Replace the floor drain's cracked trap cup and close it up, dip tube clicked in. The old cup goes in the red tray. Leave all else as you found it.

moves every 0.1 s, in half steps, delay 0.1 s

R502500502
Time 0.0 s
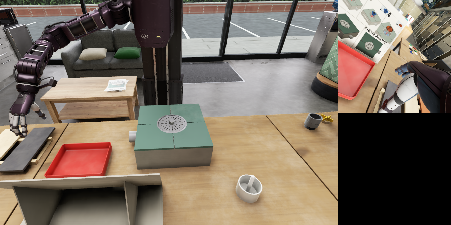C535 R376604378500600500484500401081t513490603i518589604m503590605r489590602l476588586e372549467

R514486517500496500500
R533464539500488500500
R549448559500484500500
R556442566500482500500
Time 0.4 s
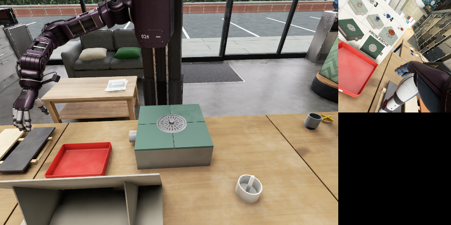C535 R379600383500600500489500401081t513490603i518589604m503590605r489590602l476588586e370547470

R556442566500482500500
R556444566500480500500
R556444566502480500500
R556444564502480500500
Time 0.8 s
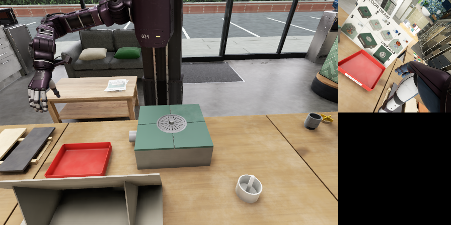C535 R390588396499600499501499400081t513490603i518589604m503590605r489590602l476588586e366540481

R554444564502482498500
R552446565502482498500
R552444565500480500500
R554442564500480500500
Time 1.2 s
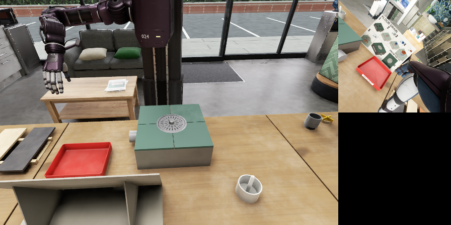C535 R401576410499600499515499401081t513490603i518589604m503590605r489590602l476588586e364532492

R542456550502486500500
R523480526
hold
hold
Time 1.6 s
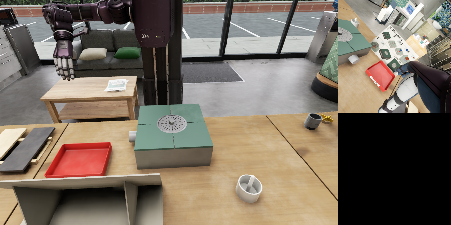C535 R406570417499600500521500402081t513490603i518589604m503590605r489590602l476588586e363529495

hold
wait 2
R504502500
R506502499
hold
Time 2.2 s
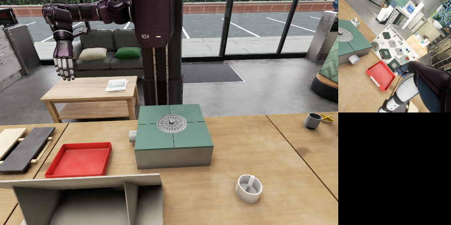C535 R406570417500600500521500402081t513490603i518589604m503590605r489590602l476588586e363529495

hold
hold
B500503502
B498512506
B497524512
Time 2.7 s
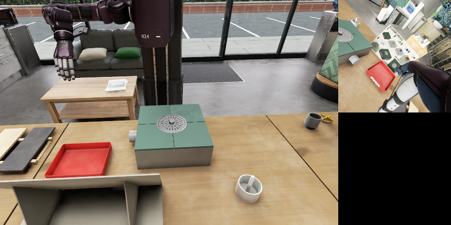C535 R407570416500600500522500402081t513490603i518589604m503590605r489590602l476588586e365529494

B495536517
B493547523
B492556527
B491563530
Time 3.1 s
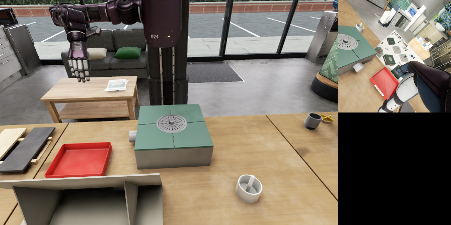C535 R429570412500600500527500404081t513490603i518589604m503590605r489590602l476588586e385529486

B490566532
B489567533
B490566533
B491562531
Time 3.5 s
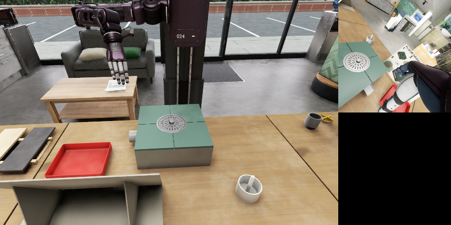C535 R466570407500600500536500407081t513490603i518589604m503590605r489590602l476588586e415529477

B492557528
B493549524
B494539519
B496527513
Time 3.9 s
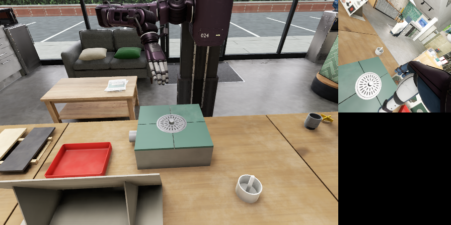C535 R494570406500600500542500409081t513490603i518589604m503590605r489590602l476588586e434529473

B498515507
hold
hold
hold
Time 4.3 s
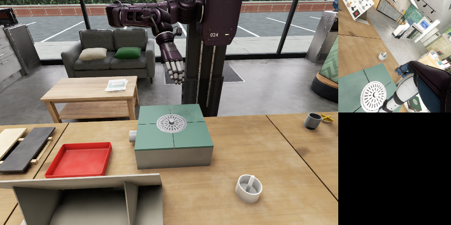C535 R503570407500600500545500411081t513490603i518589604m503590605r489590602l476588586e442529472

hold
hold
R506502501
R502512500e499506504
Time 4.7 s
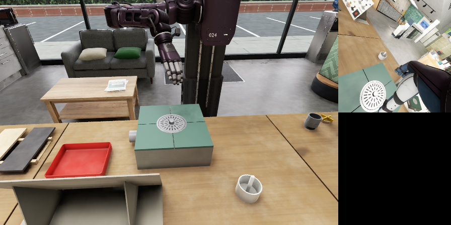C535 R503570406500600500545500411081t513490603i518589604m503590605r489590602l476588586e442529471

R500526500e499522504
R500542500e500536502
R502556500e500542502
R502552500e500540502
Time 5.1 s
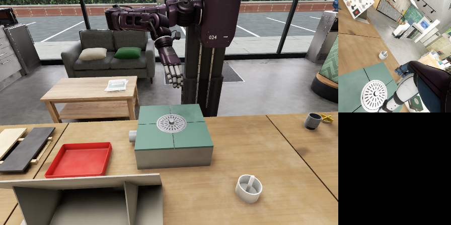C535 R503576406500600500545500411081t513490603i518589604m503590605r489590602l476588586e442535472

R504546501e500538502
R502540500e500536502
R502540502e500536502
R502540500e500538502
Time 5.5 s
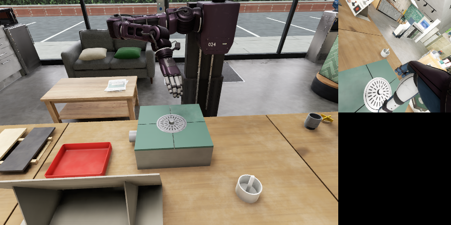C535 R503584406500600500545500411081t513490603i518589604m503590605r489590602l476588586e442541472

R504542501e500540502
R502536500e500538502
R502524500e500530502
hold
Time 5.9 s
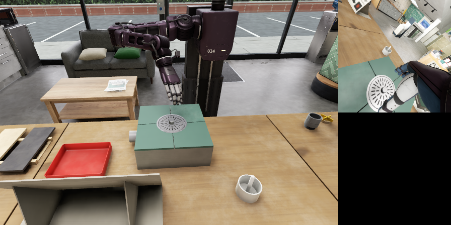C535 R503592406500600500545500411081t513490603i518589604m503590605r489590602l476588586e442551472

hold
hold
hold
hold
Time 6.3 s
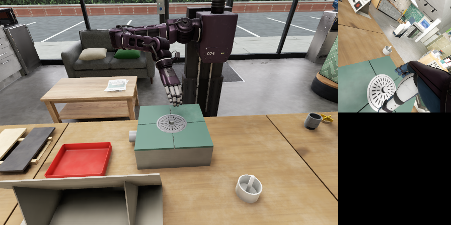C535 R503592406500600500545500411081t513490603i518589604m503590605r489590602l476588586e442551472

E490497
E465488
E433478
E409470
E403468
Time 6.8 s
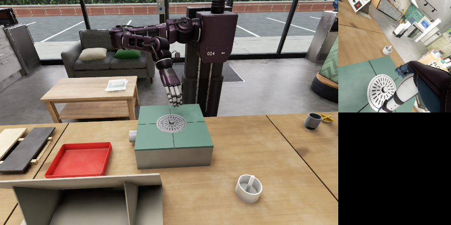C535 R503592406500600500545500411081t513490603i518589604m503590605r489590602l476588586e442551472

E421474
E451484
hold
hold
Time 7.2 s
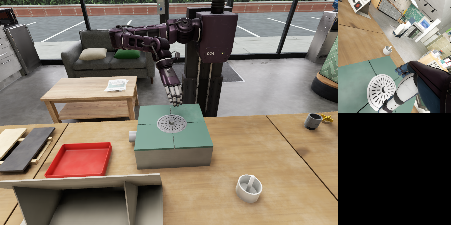C535 R503592406500600500545500411081t513490603i518589604m503590605r489590602l476588586e442551472

hold
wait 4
Rr500496501
Ri501500500m501500500r500476499l501487505
Ri502500500r501449481l504461502
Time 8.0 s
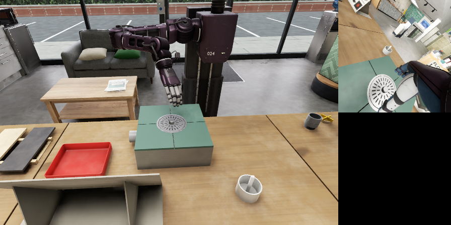C535 R503592406500600500545500411081t513490603i518589604m503590605r489588603l476588586e442551472

Rm502500500r502450459l506447481
Rr503470456l504460462
Rl503483464
Rl501498482
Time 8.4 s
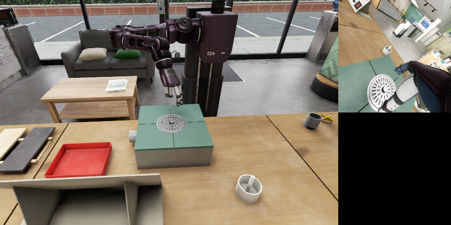C535 R503592406500600500545500411081t513490603i520589604m505590605r492533562l482532562e442551472

Rr500501497l500500494
R502504499t500502501i500496501m500499500l500500497
R500514496t500510503i500492503m500495501r500500498l501500497
R501524491t500504501i500494501m500495500r500500499l501501499
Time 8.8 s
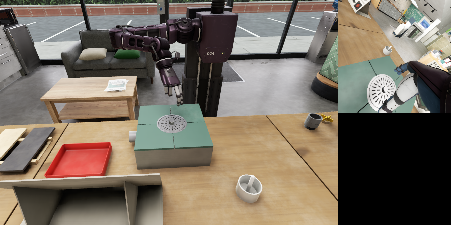C535 R503593406500600500545500411081t513490604i520587605m505589605r492534556l482532551e442552472

R500528487t500504501m500496500
R501528487t500503499i500498499m500496499
R501526485t500504500i500497500m500496500
R501526487i500496500m500495500
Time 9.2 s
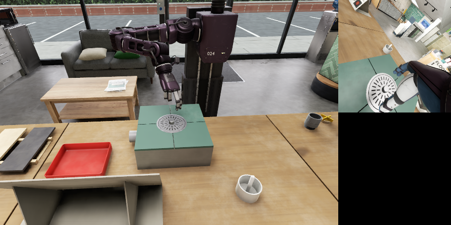C535 R502597404500600500545500411074t513496605i520581606m505584605r492534555l482533550e443553470

R498528490t500504500i500496500m500495500
R498528490t500504500i500497500m500495500
R498528488i500497500m500495500
R500528487t500510500i500491500m500490500
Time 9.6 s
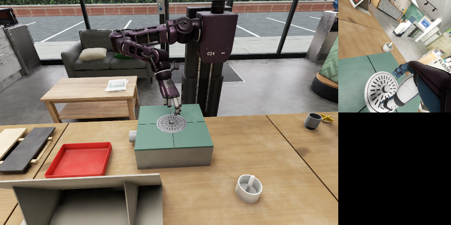C535 R502603401500600500545500411062t513502605i520576606m505577605r492534555l482533550e443556468

R500528487t500507500i500497500m500496500l500500499
R500522489t500501500m500498500l500499500
R502514495t500503500i500497500m500497500l500499500
Rt500509499i500495499m500494499l500500499
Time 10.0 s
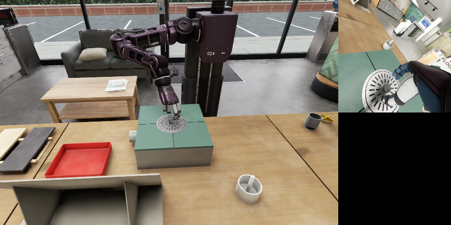C535 R501608399500600500545500411052t513508605i520572606m505571605r492534555l482533550e444558467

R503502501t500501500i500499500m500498500l500501500
Rt500507499i500496499m500495499
Rt500498500i501500500m500501500l500500501
Ri500499500
Rt500499500i500499500m500500501
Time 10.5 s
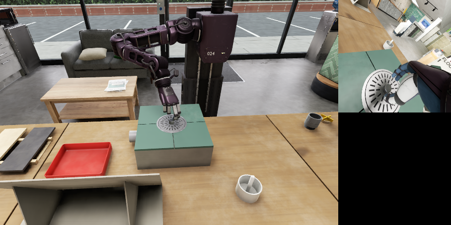C535 R501608399500600500545500411042t513513604i520567605m505567605r492534555l482533550e444558467

R500508500
R499516498t500502500i500497500m500497500
R499522496t500505499
R499524496t500502500m500497500
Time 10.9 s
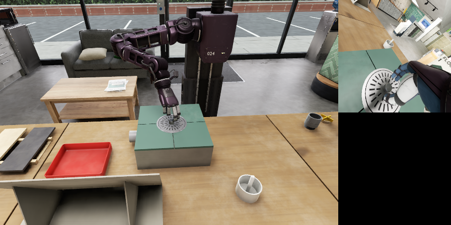C535 R501610398500600500545500411038t513514604i520565605m505565605r492534555l482533550e444559467

R501520497t500505500i500498500m500497500l501500499
R502516499t500501500m500498500l501500500
R503514501t500504500i500497500m500498500
R503512501t500499500i500499500m500499500
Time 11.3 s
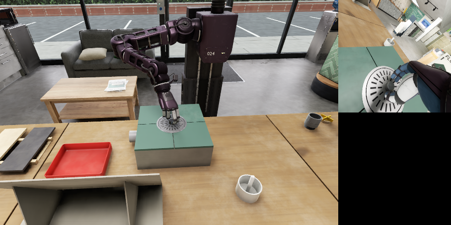C535 R501613398500600500545500411032t513518604i520563605m505562605r492534555l482533550e445560466

R503508501m500500501
Rm500501500
hold
R503502501
hold
Rt500504500i500496500m500495500
hold
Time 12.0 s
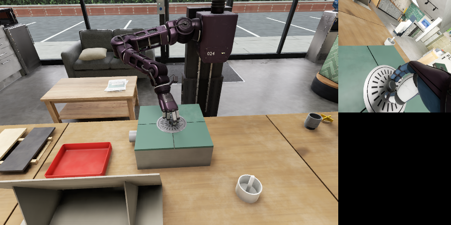C535 R501614398500600500545500411033t513516604i520562605m505563605r492534555l483533550e445560466

Rt500504500i500496500m500495500
Rt500503500i500496500m500495500
Rt500503500i500496500m500495500
Rt500503500i500496500m500495500
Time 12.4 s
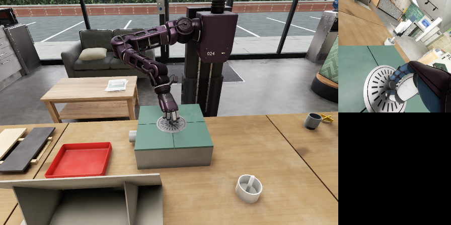C535 R501614398500600500545500411023t513521604i520557605m505556605r492534555l483533550e445560466

Rt500503500i500496500m500500499
Rt500504500i500496500
Rt499499500i500495500m500501500
Rt500506498i500497499m500496499
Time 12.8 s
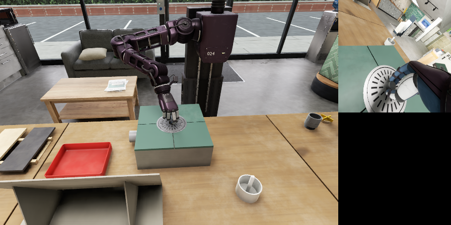C535 R501614398500600500545500411018t513523604i520553606m505555605r492534555l482533550e445560466

Rt501514495i499493497m500491497r500500498l500500498
Rt502518494i498492497m500490497
Rt502515496i498493498m500493498r500500497
Rm499493498l501500498
Rr500500498
Rr500500498l501500498
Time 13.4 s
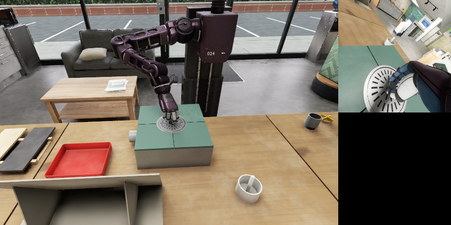C535 R501614398500600500545500411015t513525604i519552605m505553605r492534552l483533547e445560466

hold
Ri499492497m500492497r500500498l500500498
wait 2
R500502500r500501498l500501498
hold
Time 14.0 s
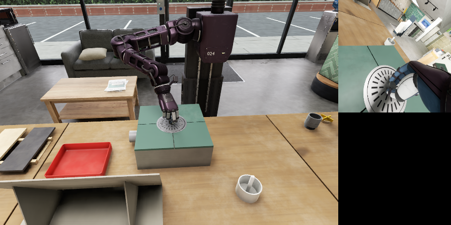C535 R501614398500600500545500411015t513525604i520552605m505553605r492534549l482533545e445560466

hold
R501500502
R501496502
R501494502r499501499l500501500
R501492502t501517494i499491497m500491496
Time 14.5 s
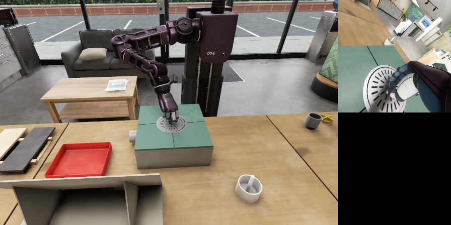C535 R501614398500600500545500411015t513525604i520552605m505553605r492535548l482534543e444560467

R503490501t501519493i499490497m500490496
R503490501t502521492i498489496m500489495r500501499
R503486501
R503480501t501517494i498491497m500491496l500500499
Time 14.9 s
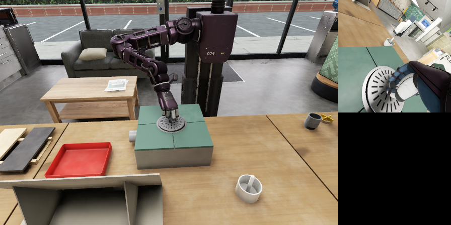C535 R500612398500600500545500411014t513526604i520552605m505553605r491536547l482535543e444560467

R503478501t501515495i499492497m500492496
R503476501
R503476501t501518494i498491497m500491496
R503476501500498500500t501520493i498490497m500490496
